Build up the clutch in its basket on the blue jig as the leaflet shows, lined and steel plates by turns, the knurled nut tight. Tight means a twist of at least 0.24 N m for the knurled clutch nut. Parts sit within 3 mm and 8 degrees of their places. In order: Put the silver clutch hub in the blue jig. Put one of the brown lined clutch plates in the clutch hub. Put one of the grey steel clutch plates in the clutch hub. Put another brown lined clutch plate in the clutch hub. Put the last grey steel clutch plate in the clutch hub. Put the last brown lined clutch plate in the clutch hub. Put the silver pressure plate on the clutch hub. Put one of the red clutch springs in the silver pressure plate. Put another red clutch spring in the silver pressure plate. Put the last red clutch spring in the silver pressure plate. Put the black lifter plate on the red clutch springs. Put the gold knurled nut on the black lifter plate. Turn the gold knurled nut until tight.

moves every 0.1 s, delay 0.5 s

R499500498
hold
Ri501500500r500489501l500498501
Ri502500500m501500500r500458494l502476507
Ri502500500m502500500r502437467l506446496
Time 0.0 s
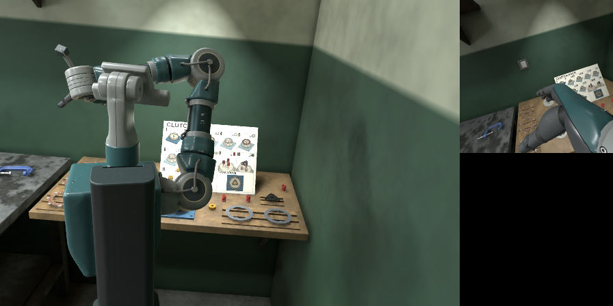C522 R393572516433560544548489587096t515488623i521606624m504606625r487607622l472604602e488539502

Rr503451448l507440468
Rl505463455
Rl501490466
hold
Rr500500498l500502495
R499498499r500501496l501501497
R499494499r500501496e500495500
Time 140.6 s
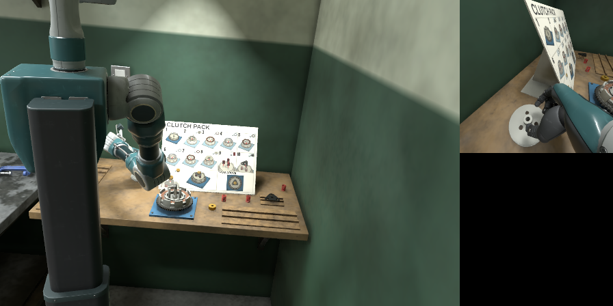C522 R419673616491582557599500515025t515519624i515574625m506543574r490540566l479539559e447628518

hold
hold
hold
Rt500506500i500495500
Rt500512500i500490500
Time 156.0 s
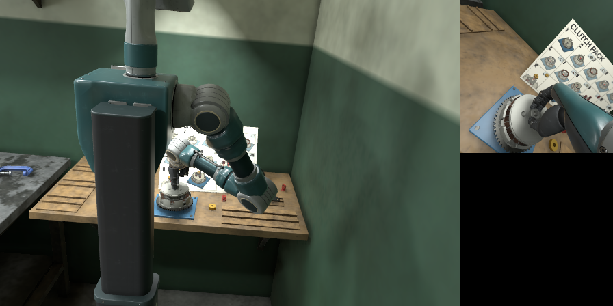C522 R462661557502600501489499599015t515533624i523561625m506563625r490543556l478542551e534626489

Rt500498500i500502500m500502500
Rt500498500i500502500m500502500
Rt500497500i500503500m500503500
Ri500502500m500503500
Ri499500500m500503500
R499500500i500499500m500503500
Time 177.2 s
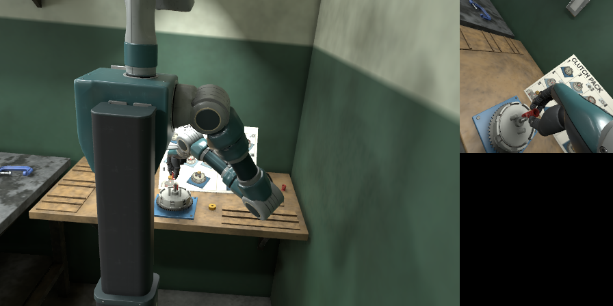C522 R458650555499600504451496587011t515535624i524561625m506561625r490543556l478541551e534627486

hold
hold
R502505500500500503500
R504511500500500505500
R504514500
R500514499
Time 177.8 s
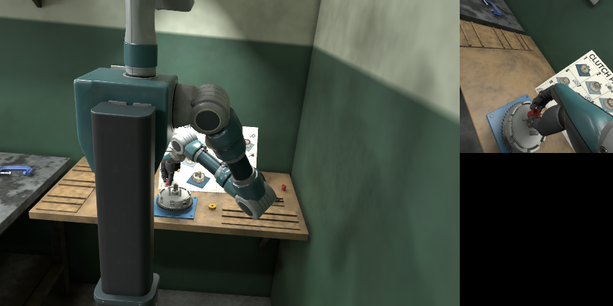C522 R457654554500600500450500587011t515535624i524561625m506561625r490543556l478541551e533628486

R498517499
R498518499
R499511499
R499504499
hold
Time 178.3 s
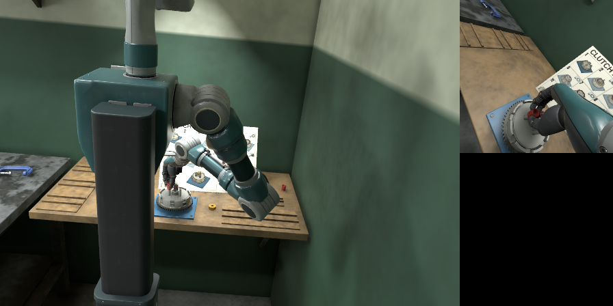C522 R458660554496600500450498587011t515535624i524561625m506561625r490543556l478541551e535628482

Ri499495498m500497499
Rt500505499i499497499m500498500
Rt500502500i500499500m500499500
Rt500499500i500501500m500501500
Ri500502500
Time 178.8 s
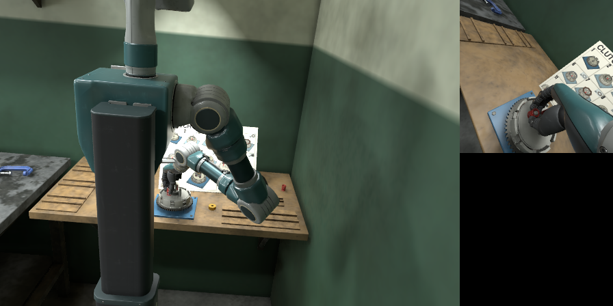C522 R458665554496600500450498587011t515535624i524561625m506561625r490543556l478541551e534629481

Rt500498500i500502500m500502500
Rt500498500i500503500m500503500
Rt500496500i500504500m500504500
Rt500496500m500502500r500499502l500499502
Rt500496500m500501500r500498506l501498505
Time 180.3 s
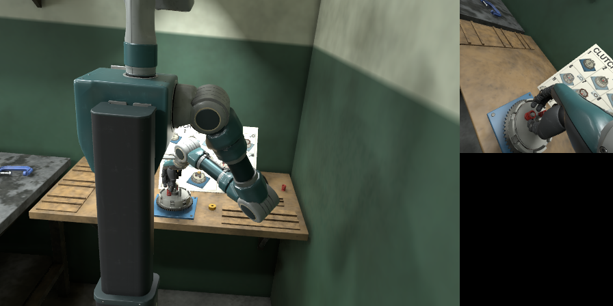C522 R458657555495600502450496587024t515527624i524567625m506566625r490539564l478540557e535628482

R502493495524500509500
R501496497517500506500
R500498498509500504500
hold
hold
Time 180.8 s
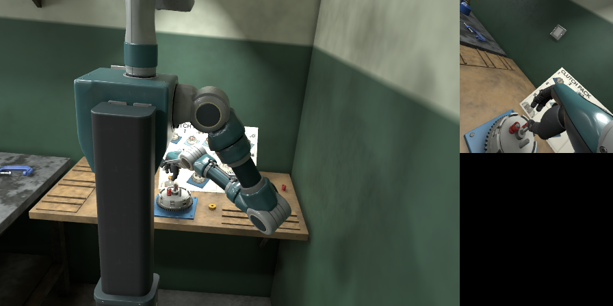C522 R460646554479587544456452576024t515527624i524567625m506566625r490540566l479540559e541627460

hold
hold
hold
B500500503
B500498513
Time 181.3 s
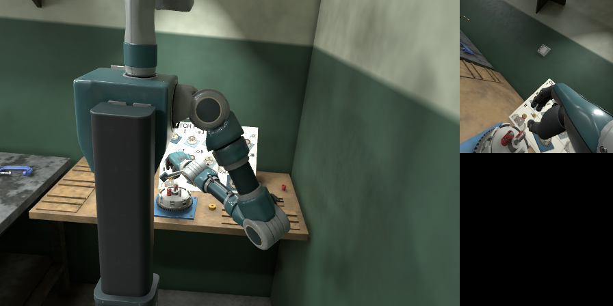C522 R460645554473578557460438567024t515527624i524567625m506566625r490540566l479540559e538628450

B500496529
B501494544
B501493556
B501491566
B501490573
B502490575
B502490574
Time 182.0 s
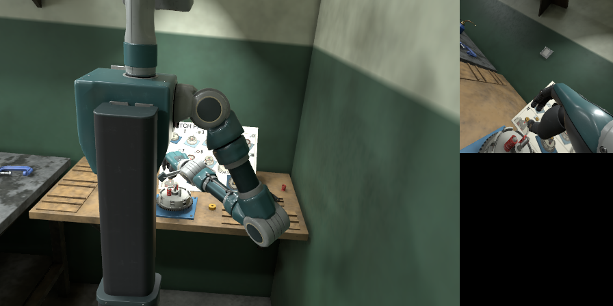C522 R452645554468578554454438563024t515527624i524567625m506566625r490540566l479540559e539628456

B501491571
B501492565
B501493554
B501494542
B500496527
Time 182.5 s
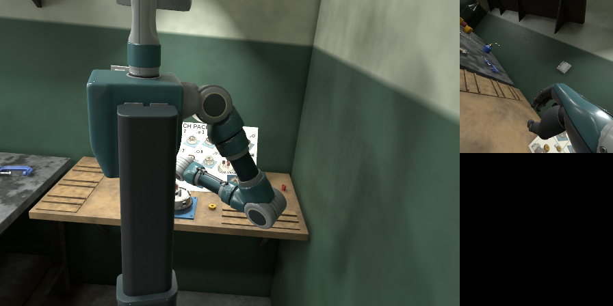C522 R432645552457578545440438550024t515527624i524567625m506566625r490540566l479540559e538628479

B500498513
hold
hold
hold
hold
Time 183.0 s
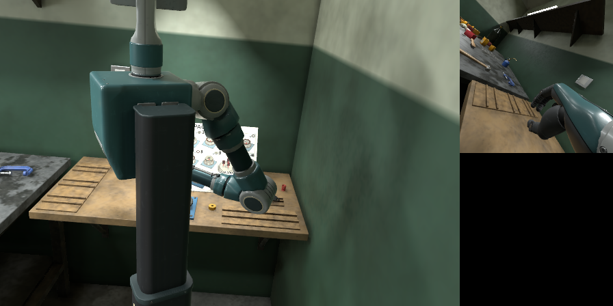C522 R416645547449578536432438539024t515527624i524567625m506566625r490540566l479540559e535628494

R513500504499506502500t500498500i500502500m500503500
R528500509498512504500t500496500i500504500m500505500
R544501513496518506500t500496500
R555501517496523507500
R561502520495526508500
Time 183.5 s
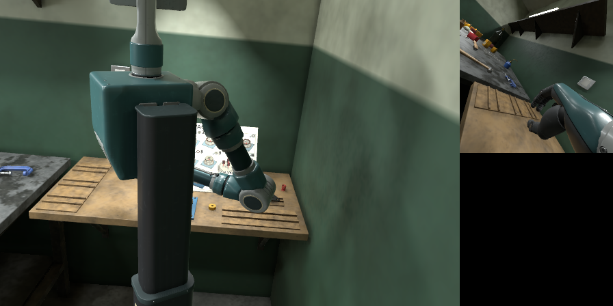C522 R416645547449578536432438538024t515527624i524567625m506566625r490540566l479540559e535628494

R562503521495527508500
R562502522495527508500
R562502522495527507500
R562502522495527507500
R561502523495528508500
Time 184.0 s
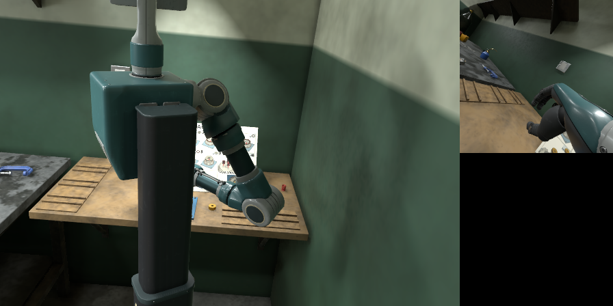C522 R440645555454576547455435561033t515523624i524571625m506571625r490540566l479540559e536626466

R561503523494528508500
R560503524493528507500e472511498
R561503524492528506500
R560504525490528506500e486516520
R560506525488528506500e507513533
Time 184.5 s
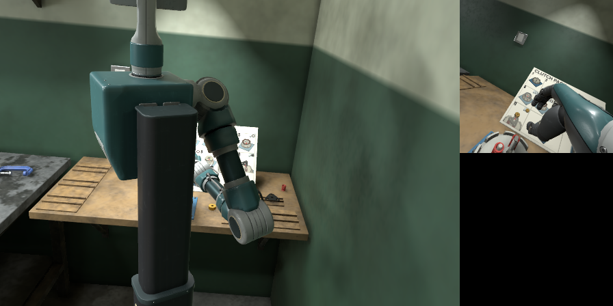C522 R476646568470575559503439579033t515523624i524571625m506571625r490540566l479540559e523624445

R560506526487528506500e528508544
R561505527487529505500e536504552
R561506528485529505500e523506558
R560506528484529505500e508508562
R559506528484529505500e501507565
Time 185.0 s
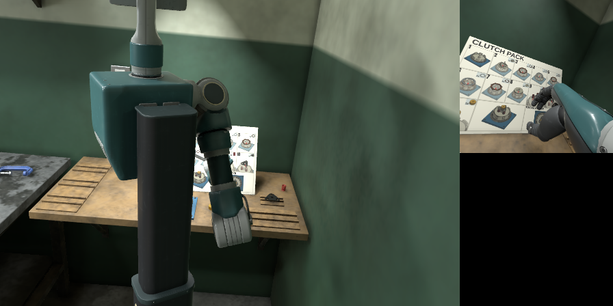C522 R509649579489583555548456576033t515523624i524571625m506571625r490540566l479540559e516630451

R560507528484528505500e501502569
R561507528483528505500e502495573
R561507528483528505500e504486575
R559507527484528505500e505477575
R550511526487524504500e504473569
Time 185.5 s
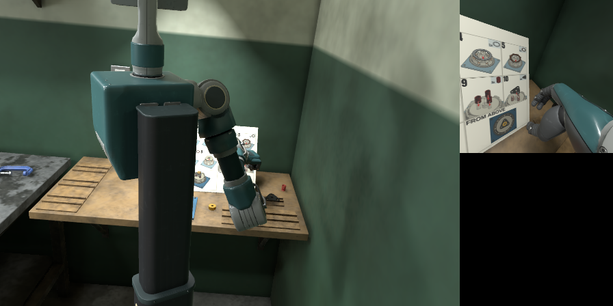C522 R542653593503594534584480550033t515523624i524571625m506571625r490540566l479540559e526633479

R540516526489519503500
R529520523492513502500
R517521519496508501500
R506518513
R500509506
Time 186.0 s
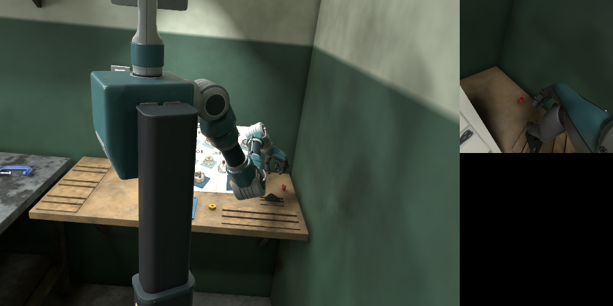C522 R570658604502600508599497513033t515523624i524571625m506571625r490540566l479540559e529625515

hold
hold
hold
R502509500
R504518501
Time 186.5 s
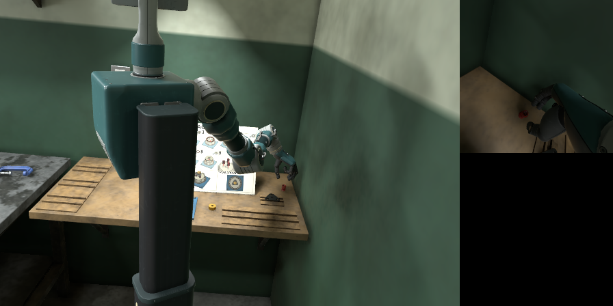C522 R578668613500600500600500500033t515523624i524571625m506571625r490540566l479540559e527616532

R504521500
R502518499500500500500
R500515498
R499512498
R499506498
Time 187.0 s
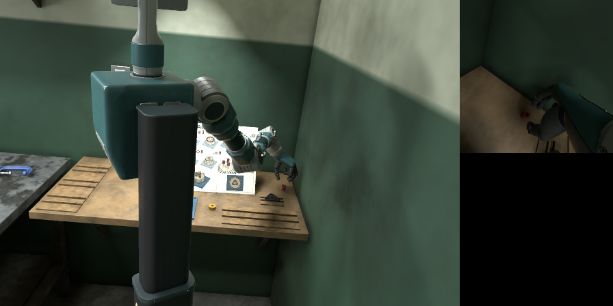C522 R579672614500600500600500500033t515523624i524571625m506571625r490540566l479540559e527615534

hold
hold
R499499498
hold
Rt500507500i500495500m500495500
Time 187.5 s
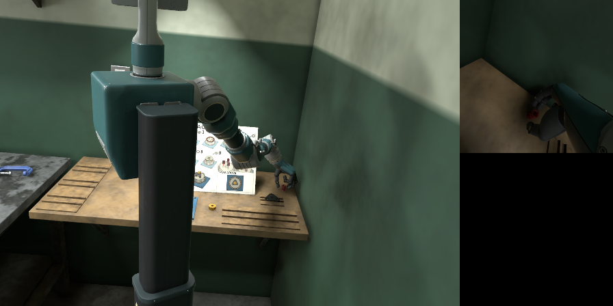C522 R580680614500600500600500500033t515523624i524571625m506571625r490540566l479540559e526614536

Rt500512500i500489500m500489500
Rt500512500i500488500m500488500
Rt501502500i499499500m500499500
Rt501505498i499498499m500498499r500500498l500500499
Rt501508497i499498499m500497498r500500497l500500497
Rr500500497
Ri500496499r500500497l501500498
Rr500500497l501501498
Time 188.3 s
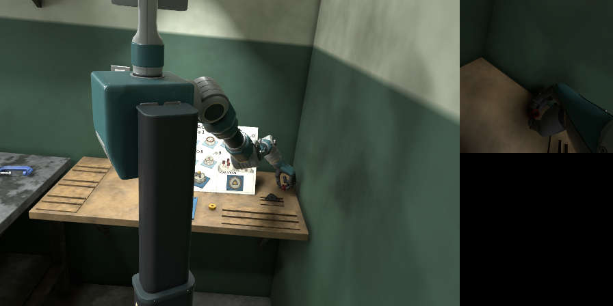C522 R580680614500600500600500500014t515532625i524560626m506562626r490540566l479540559e526614536

Rr500500497l501501498
Rm499496499r500500497l500500498
Rr500500497l500500498
hold
R500498498i499496499r500501498l500501498
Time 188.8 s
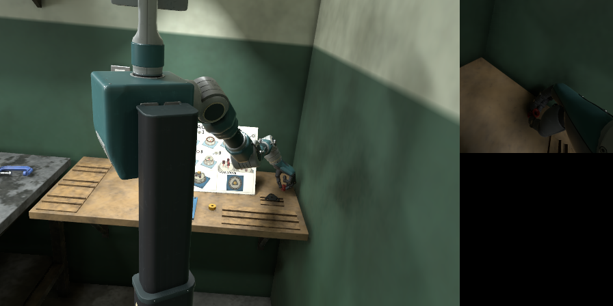C522 R580680614500600500600500500012t515534624i524561625m507562625r490540562l479540556e526614536

hold
hold
Rr499501499l500501499
hold
R499497498
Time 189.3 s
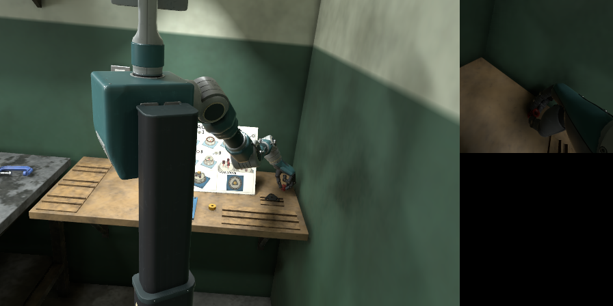C522 R580680614500600500600500500012t515534624i524561625m506561625r491541557l479541552e526614536

R499493498r500502499
R499488498
R500479498
R500472498
R500471498
R499477498
R499486499
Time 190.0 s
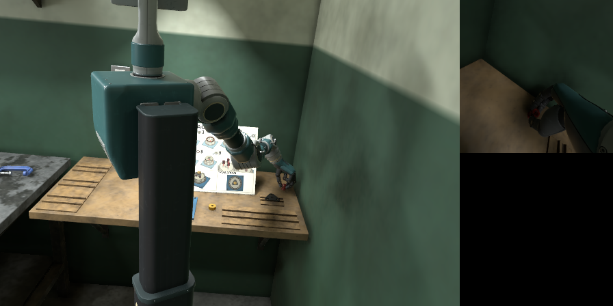C522 R580678614500600500600500500012t515534624i524560625m506561625r490543556l478542551e526614535

hold
hold
hold
R498490491
R495481483501499499500
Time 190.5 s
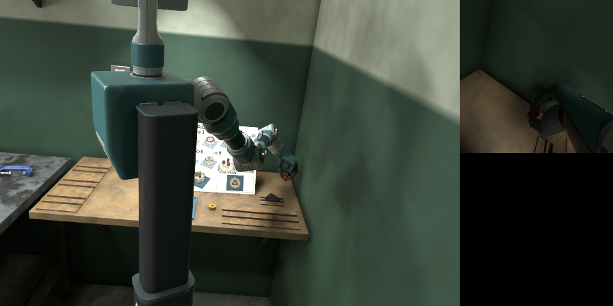C522 R580666614500600500600500500012t515534624i524560625m506561625r490543556l478542551e528615533

R482477475504495498500
R468478471506491497500
R454483470508488497500e496528450
R446488472510486496500e492525449
R441492474511485495500e489522448
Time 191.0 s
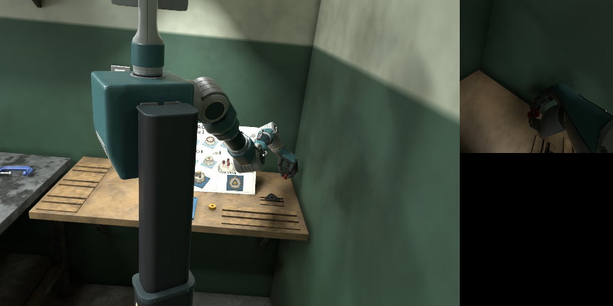C522 R579663611501600501600499500012t515534624i524560625m506561625r490543556l478542551e529617529

R440493474511485495500e488518450
R440493474511484495500e489513451
R440493474511484496500e490509452
R440493474512484496500e491506454
R441493474512484495500e492503456
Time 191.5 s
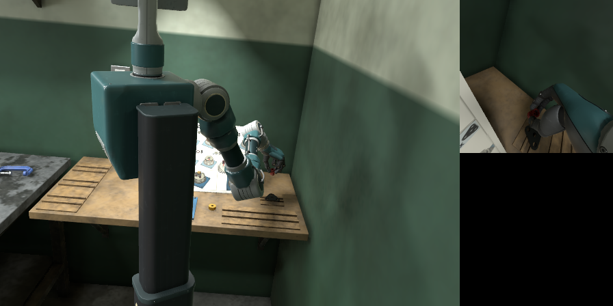C522 R556654598507598517597490521012t515534624i524560625m506561625r490543556l478542551e525631503

R441492475511484495500e498498461
R441492476510484495500e510492470
R441494478507484496500t500506499i499495499m501497499e510493480
R440496480504483496500e502497487
R438496484501483496500e494502496
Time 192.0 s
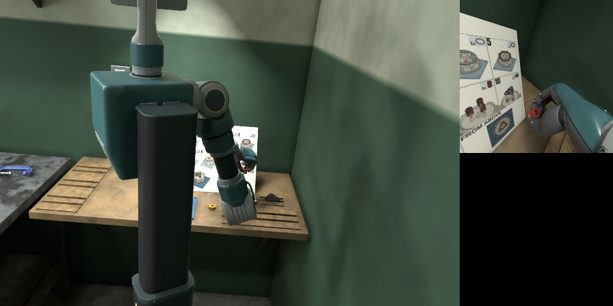C522 R525650586508592538586474543012t515534624i524560625m506561625r490543556l478542551e520636479

R437497486497483496500e489505505
R437497490493483497500e488508519
R437498493490483496500e488508532
R437499495488483496500e484508540
R437499496487483495500t502507498i499497498e474509539
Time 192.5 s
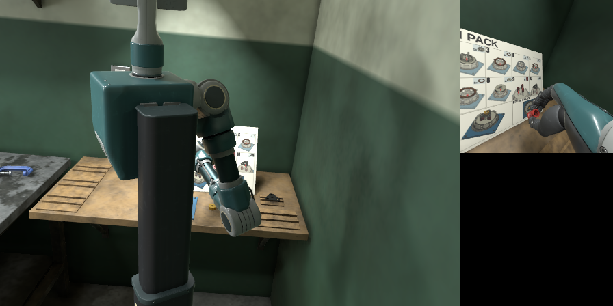C522 R494647576503587549568462563012t514534624i524559625m507561625r490543556l478542551e520634469

R436499496487482495500e472507544
R436499495487483496500e469503546
R437499495487483496500e469499549
R437499495487483496500e464496545
R441499495488484496500e459494535
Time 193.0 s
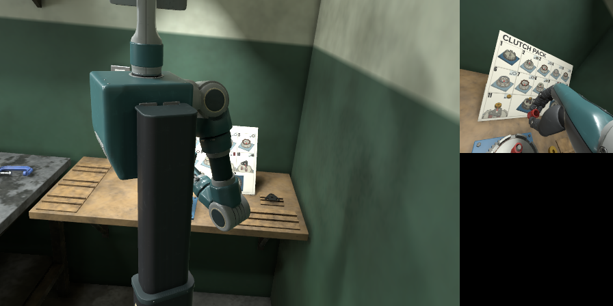C522 R458646572496595531541473587012t514534624i524560625m507561625r490543556l478542551e511639484

R445499495489485496500e457493524
R456499495491488497500e465494517
R469499496494492498500
R485499498497496500500
R495499499
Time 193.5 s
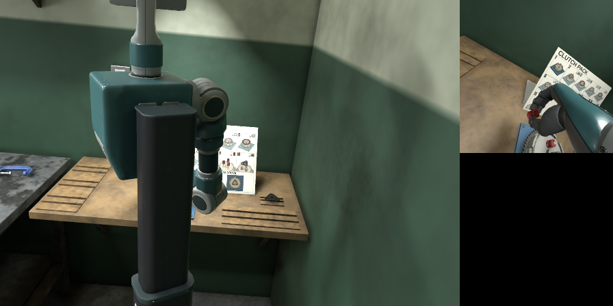C522 R428647570498599510514490599012t515534624i523560625m507561625r490543556l478542551e492638507

hold
R500499498500500500500
hold
hold
hold
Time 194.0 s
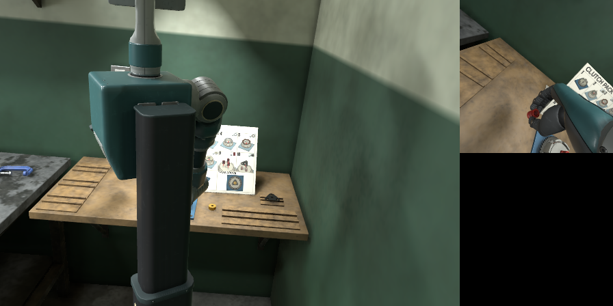C522 R414647569500600500501500600012t515534624i523560625m507561625r490543556l478542551e481636512

hold
R500500499
R500501499t503507498
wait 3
B499501497
Rt500506498 B497503488
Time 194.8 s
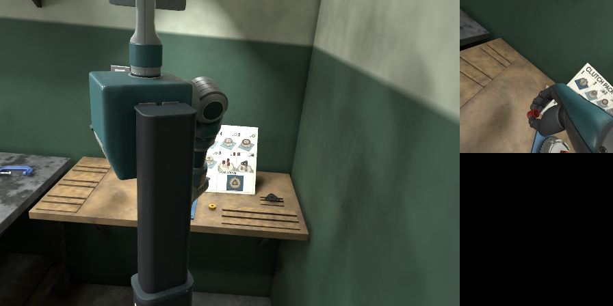C522 R414647568500600500501500600012t515534624i523560625m507561625r490543556l478542551e481636512

B493506473
B490510457
R500499498 B486513444
B484516434
B482517428
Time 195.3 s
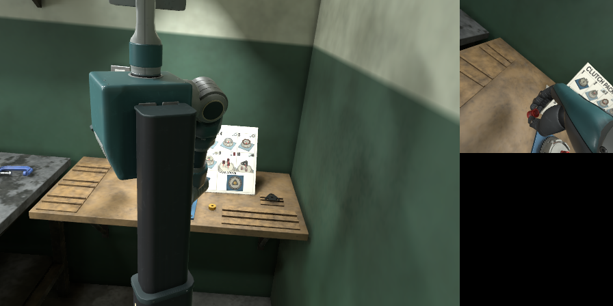C522 R415647569500600500501500600012t516534624i524561625m507561625r490543556l478542551e482636511

B482518424
B483518425
B484517429
B485515436
B487513446
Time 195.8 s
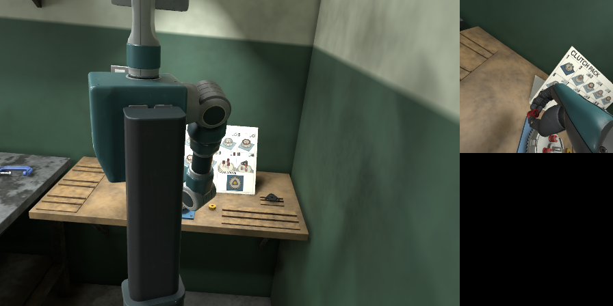C522 R435647567500600500520500598012t515534624i523560625m507561625r490543556l478542551e491636496

B490510459
B494506474
B497502489
hold
hold
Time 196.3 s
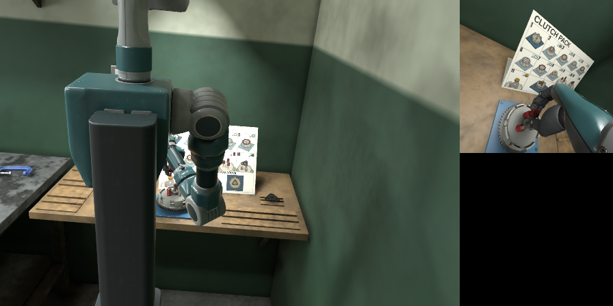C522 R463647557500600500545500589012t515534624i523560625m507561625r490543556l478542551e497636477

hold
hold
hold
hold
hold
